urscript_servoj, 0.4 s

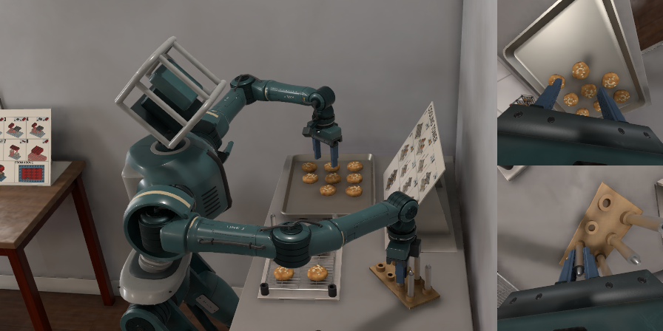R joints 87 11 -92 51 -91 86 -123, 600 -89 51, 0 0 -100, 28 96 0, 14. L joints 105 79 -99 112 -85 94 -102, 389 385 128, 0 0 -100, -71 71 0, 67. Torso joints 362. Base. Camera 539 -1399 1127, -19 85 -49, 98 16 -11
servoj([1.5188, 0.1856, -1.6076, 0.8823, -1.5809, 1.5015, -2.1554]) # right
rq_move(223) # right
servoj([1.8242, 1.3797, -1.7253, 1.9484, -1.4897, 1.6409, -1.7885]) # left
rq_move(99) # left
set_torso([0.362])
set_base([0.000, 0.000, 0.0000])

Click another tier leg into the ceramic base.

servoj([1.5726, 0.1952, -1.5883, 0.9069, -1.5589, 1.5568, -2.1418]) # right
rq_move(255) # right
